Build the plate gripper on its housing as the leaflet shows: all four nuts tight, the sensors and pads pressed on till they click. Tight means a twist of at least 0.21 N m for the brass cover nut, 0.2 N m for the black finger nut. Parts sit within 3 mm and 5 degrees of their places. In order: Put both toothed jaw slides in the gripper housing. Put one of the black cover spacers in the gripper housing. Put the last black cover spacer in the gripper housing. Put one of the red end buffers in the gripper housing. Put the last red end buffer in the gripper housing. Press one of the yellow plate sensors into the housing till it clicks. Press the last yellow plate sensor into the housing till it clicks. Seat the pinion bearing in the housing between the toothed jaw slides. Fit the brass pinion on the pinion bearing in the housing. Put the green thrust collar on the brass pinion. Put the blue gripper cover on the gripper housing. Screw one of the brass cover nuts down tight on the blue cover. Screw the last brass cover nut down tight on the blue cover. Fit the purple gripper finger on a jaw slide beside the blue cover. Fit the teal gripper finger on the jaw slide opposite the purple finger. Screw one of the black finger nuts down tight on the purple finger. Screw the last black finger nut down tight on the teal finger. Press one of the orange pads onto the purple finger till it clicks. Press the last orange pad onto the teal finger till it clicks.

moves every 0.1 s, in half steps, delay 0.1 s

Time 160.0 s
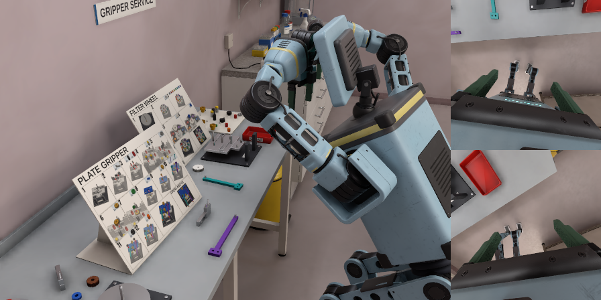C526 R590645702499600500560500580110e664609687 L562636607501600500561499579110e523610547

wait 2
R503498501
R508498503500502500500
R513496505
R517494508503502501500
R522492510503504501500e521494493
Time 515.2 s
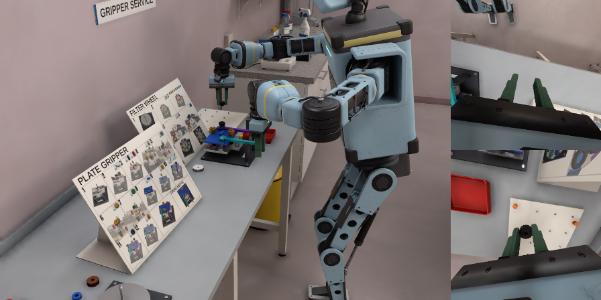C526 R494676720500600500400500490024e562623758 L526668581500600500466500406033e559609511

R503496422498422501500
R503498422498424501500
R503498422500424500500
R503498419500424500500
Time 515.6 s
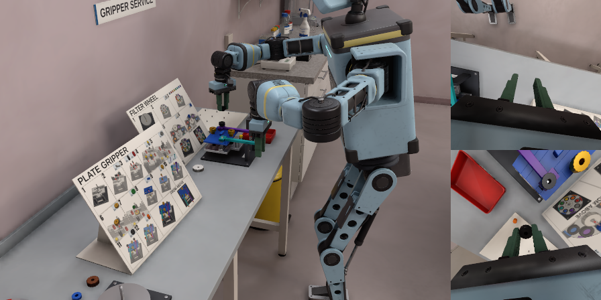C526 R495675703500600500423500436024e556622751 L526668581500600500466500406033e559609511

R502498418498424501500
R502498415498424501500
R504498408500424500500e468490440
R505498400500426500500
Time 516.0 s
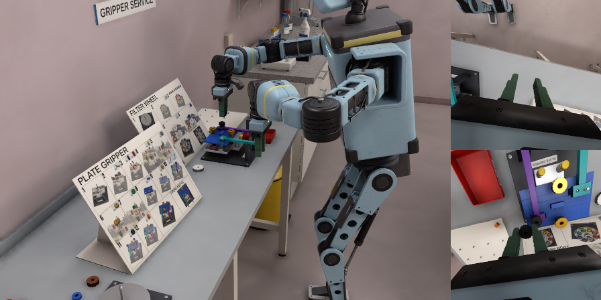C526 R495675685500600500471500404024e549622740 L526668581500600500466500406033e559609511

R504498395498444501500
R505502397500464500500
R504506408500482500500
R504512427
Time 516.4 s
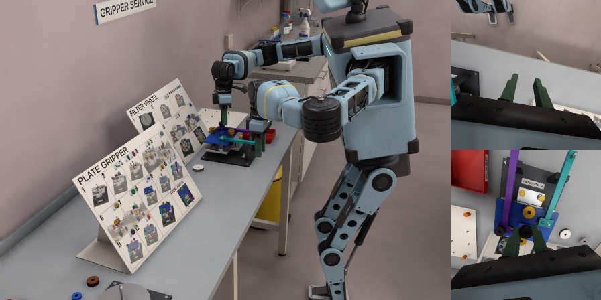C526 R496675662500600500514500401024e543621723 L526668581500600500466500406033e559609511

R501520457
R500520484
R500514497
hold
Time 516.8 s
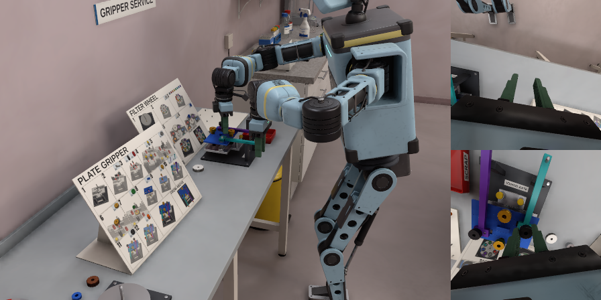C526 R497679651500600500517500401024e541623714 L526668581500600500466500406033e559609511

hold
hold
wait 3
R497500500
R494500499
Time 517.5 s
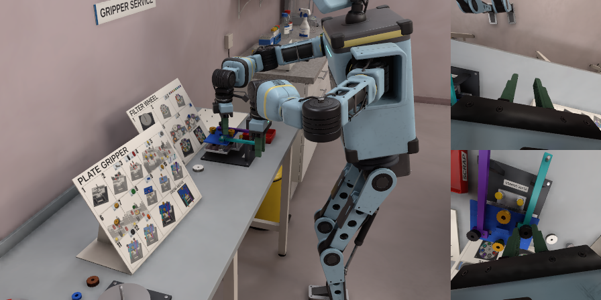C526 R497679651500600500517500401024e541623714 L526668581500600500466500406033e559609511

R490502498
R490502498
R492504496
R493506498
